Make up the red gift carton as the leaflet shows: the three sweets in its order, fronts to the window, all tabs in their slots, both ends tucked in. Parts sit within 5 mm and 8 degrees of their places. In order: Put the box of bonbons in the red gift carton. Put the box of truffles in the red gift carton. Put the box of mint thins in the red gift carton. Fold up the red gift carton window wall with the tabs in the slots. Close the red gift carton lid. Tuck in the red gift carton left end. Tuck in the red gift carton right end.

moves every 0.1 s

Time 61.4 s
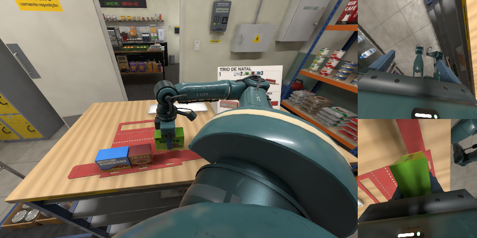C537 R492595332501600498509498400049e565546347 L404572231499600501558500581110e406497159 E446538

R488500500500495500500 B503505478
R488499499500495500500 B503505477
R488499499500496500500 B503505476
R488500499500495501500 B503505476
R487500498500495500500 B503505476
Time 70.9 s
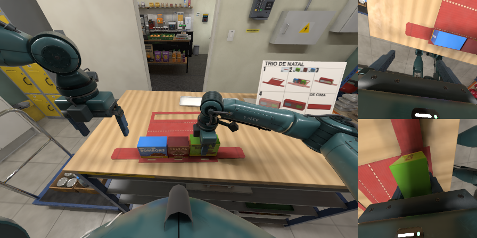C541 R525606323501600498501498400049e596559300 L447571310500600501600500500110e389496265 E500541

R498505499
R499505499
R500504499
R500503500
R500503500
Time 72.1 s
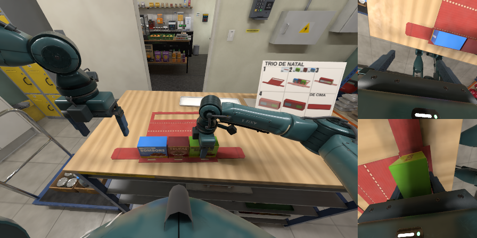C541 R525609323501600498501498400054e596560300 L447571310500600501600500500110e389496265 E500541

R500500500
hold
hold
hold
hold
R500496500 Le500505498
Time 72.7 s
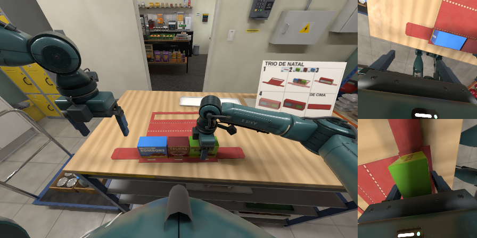C541 R525609323501600498501498400070e596560300 L447570310500600501600500500110e389496265 E500541

R500490500
R500482500
R500474500
R500469500
R500467500500499500500e499479504
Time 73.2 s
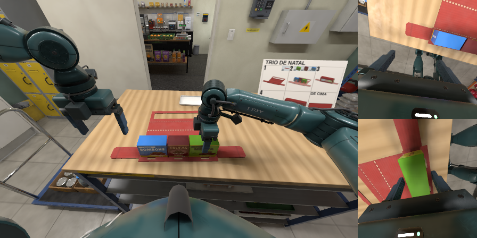C541 R525595323500600499502499400070e596555301 L447569310500600501600500500110e389496265 E500541

R500475501500497500500e501478503
R501485503500493500500
R504492510499488500500
R505494518500485500500
R507497524500483500500
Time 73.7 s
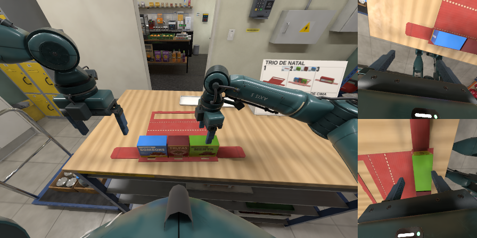C541 R526588328501600499520498402070e596548302 L447569310500600501600500500110e389496265 E500541

R508498527500483500500
R508498528500483500500
R507498527500483500500
R506500524501483500500
R505501522501483500500
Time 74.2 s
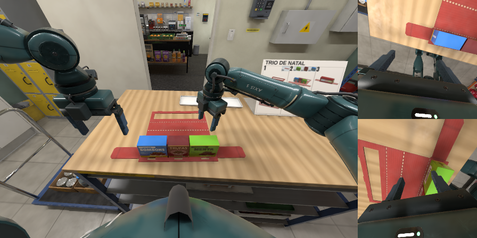C541 R530588342501600499550498413070e594547303 L447569310500600501600500500110e389496265 E500541

R505502520500483500500
R505502520500483500500
R504503519500483500500
R503503518501483500500
R503504518501482500500
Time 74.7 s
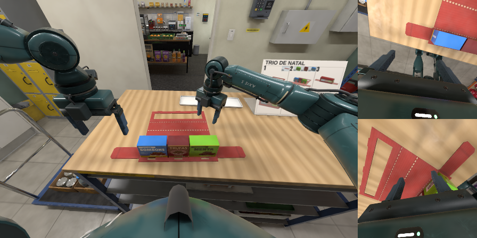C541 R532589352501600499574498433070e590546305 L447569310500600501600500500110e389496265 E500541

R504505518500483500500
R504506519500483500500
R503506519500483500500
R504506519501483500500
R504507519501483500500
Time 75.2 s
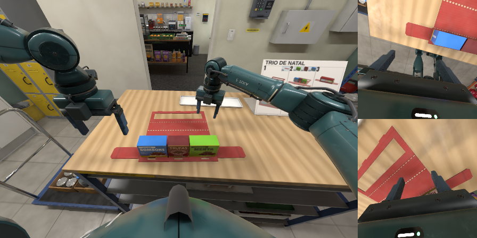C541 R534592362501600500591499460070e586546307 L447569310500600501600500500110e389496265 E500541

R504507520500483500500
R503508520500483500500
R502509521501484500500
R502511522501486500500
R502515523500488500500
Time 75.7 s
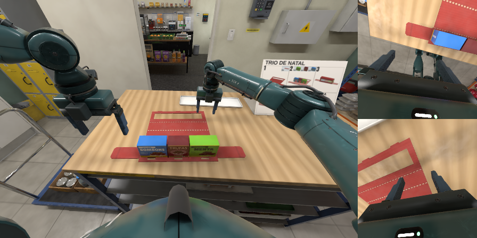C541 R535597373501600500599499487070e577546309 L447569310500600501600500500110e389496265 E500541

R503518523500489500500
R503517520501490499500
R502514516501493499500
R501510510500495500500
R500507506500497500500
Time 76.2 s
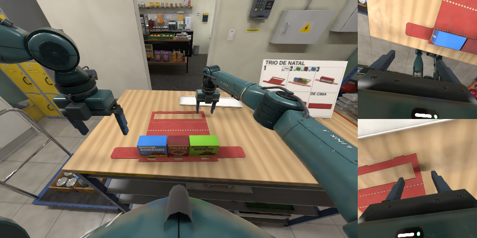C541 R536605381502600500600498501070e564548311 L447569310500600501600500500110e389496265 E500541

hold
hold
hold
R500502500500500500466
R500505500
R500509500
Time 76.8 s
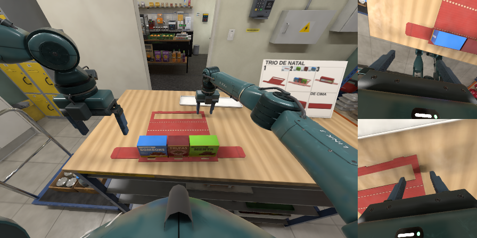C541 R536606382502600500600498501059e563548311 L447569310500600501600500500110e389496265 E500541

R500511501
R500511501
R500509500
R500508500
R500507500
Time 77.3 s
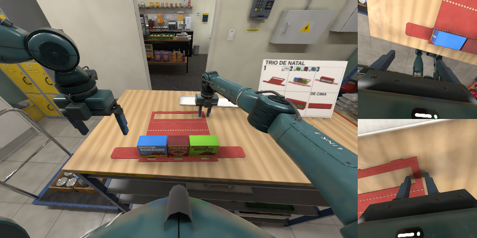C541 R536611382502600500600498501036e561551311 L447569310500600501600500500110e389496265 E500541

R500505500
R500503500
hold
R500502500
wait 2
R500502500500500500464
hold
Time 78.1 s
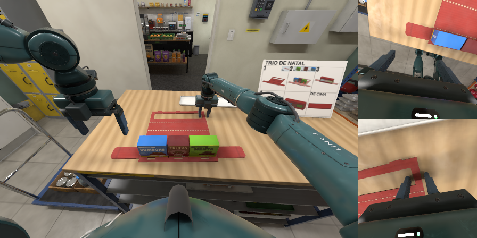C541 R536613382502600500600498501035e561551311 L447569310500600501600500500110e389496265 E500541

hold
hold
hold
hold
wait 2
R501501500501500500500
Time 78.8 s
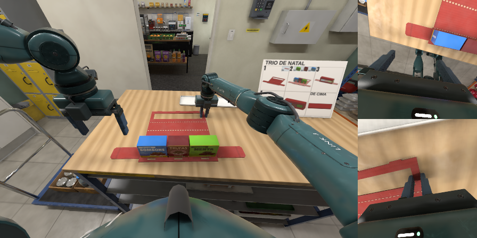C541 R536613382502600500600498501018e561551311 L447569310500600501600500500110e389496265 E500541

R501499500
R501496500503500500500
R501493500505500500500
R501489500506500500500
R501487500507500500500
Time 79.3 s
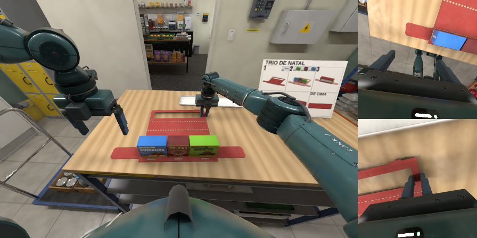C541 R536610382502600507600498501018e569551310 L447569310500600501600500500110e389496265 E500541

R500486500508500500500
R500487499508500500500
R500487498508500501500
R501487498507500501500
R500487497507500501500
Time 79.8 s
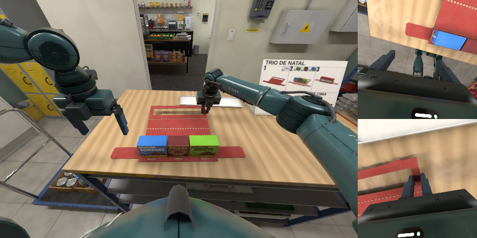C541 R536604381502598520600498501018e580549308 L447569310500600501600500500110e389496265 E500541

R500487497508500500500
R500487497508500500500
R500487497507500500500
R500489497506500500500
R500492497505500500500
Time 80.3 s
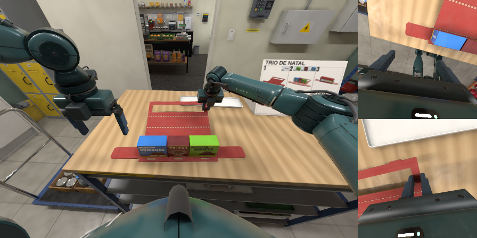C541 R536597380502594535600498500018e588547306 L447569310500600501600500500110e389496265 E500541

R500495498503500500500
R500497499
R499498499501499500500
hold
hold
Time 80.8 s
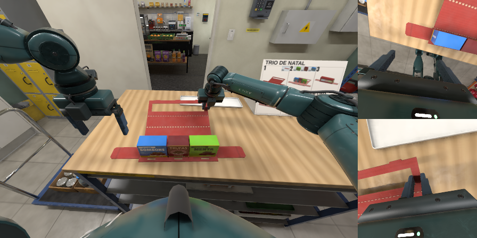C541 R536595379502592539600498501018e590547305 L447569310500600501600500500110e389496265 E500541

hold
R500499499500500500500
R500497498501500500500
R500494497503500500500
R500492496505500500500
R499489495507500500500
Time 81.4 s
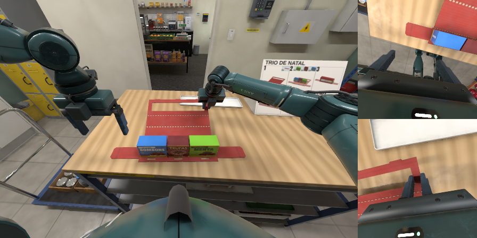C541 R536593378502590543600498500018e592546304 L447569310500600501600500500110e389496265 E500541

R499487494508500500500
R500486493509499500500
R500486493509500500500
R500486492509500500500
R500487492509500500500
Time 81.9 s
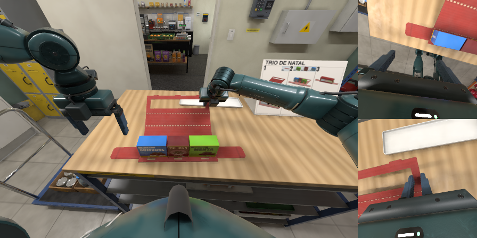C541 R536587375502583556600498500018e599544301 L447569310500600501600500500110e389496265 E500541

R500487492509500500500
R500488491508499500500
R500488491509499500500
R500488491509500500500
R500488490509500500500
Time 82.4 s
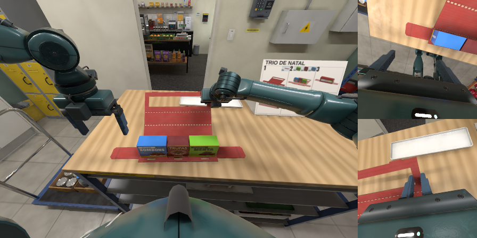C541 R536580370501571570600498500018e604544297 L447569310500600501600500500110e389496265 E500541

R500488490509500500500
R500489489509499500500
R500489489509500500500
R500490488509500500500
R500490488509500500500
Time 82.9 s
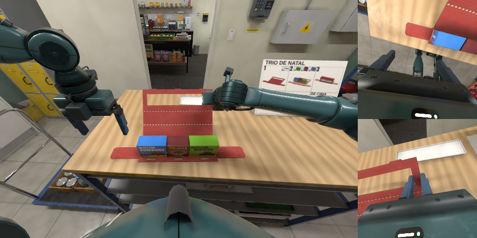C541 R536574365501559580600498500018e608544294 L447569310500600501600500500110e389496265 E500541

R500491488509500500500
R500491488509499500500
R500493490507499500500
R500494492506499500500
R500496494504500500500
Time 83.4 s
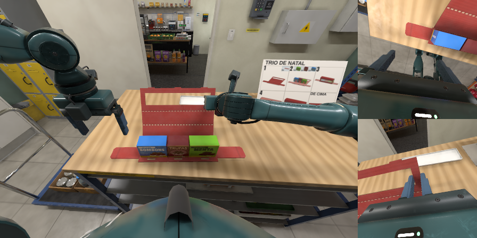C541 R536569358501545589600499499018e610545292 L447569310500600501600500500110e389496265 E500541

R500498496502500500500
hold
hold
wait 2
L499500503501498499500
L497500507503495498500
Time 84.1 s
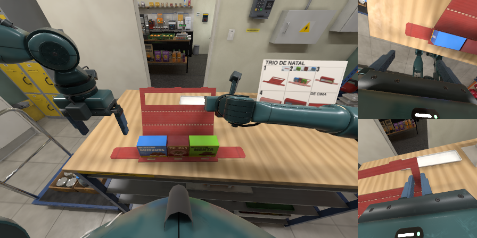C541 R536569358501544590600499499018e611545292 L447569310501600502600499501110e389496265 E500541

L494501512505492497500
L491501517507490496500e495502491
L488500522509486495500
L485499526511483493500e491504486
L481499530513481491500
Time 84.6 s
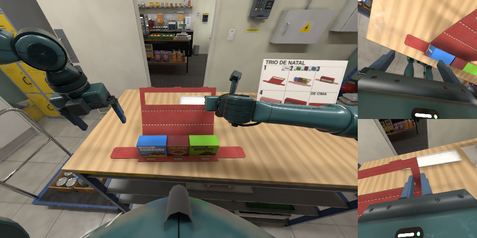C541 R536568358501544590600499499018e611545292 L441569320507598516597489522110e385497260 E500541

L476498533515479490500e488508483
L472497535516477489500e488508482
L469496536516477487500e487511481
L465495535517476485500e485515480
L462495534518476483500e485518479
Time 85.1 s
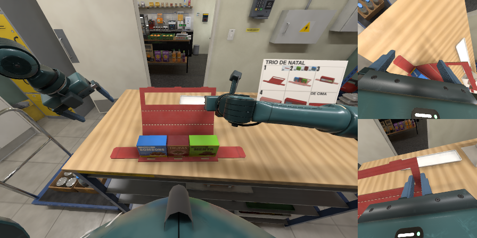C541 R536568358501544590600499499018e611545292 L428568337515588544579462549110e378503250 E500541

L462496532519477481500e485520479
L462497528519478479500e486523480
L463499524518480477500e486526481
L466500521518483476500e487529484
L470501518519487476500e488531486
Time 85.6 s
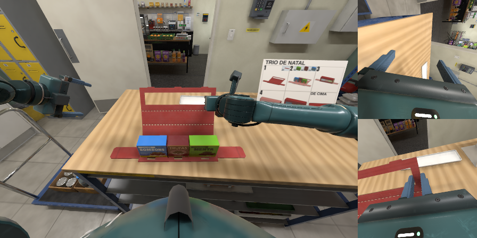C541 R536568358501544590600499499018e611545292 L408566353520561577534423553110e371517240 E500541

L475499516520491476500e490535488
L481495515523497479500
L488489515527503485500e493544497
L495483513530508492500
L505480510531513500500
